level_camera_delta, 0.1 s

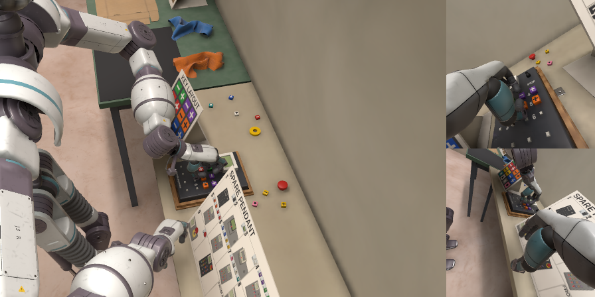R -137 1217 699, 2 100 6, 37 -6 93, 70, tips 21 13 153, 30 103 155, 6 104 155. L -28 1266 1024, 17 98 6, -93 19 -32, 9, tips 23 -38 131, 26 -80 135, 8 -54 93. Base. Camera 2094, 1 74 67, 100 -1 0

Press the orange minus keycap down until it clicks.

R501500500t500500500i500500500m500500500 L501507501500500500502t501502503i500500500m500500500 B500500500
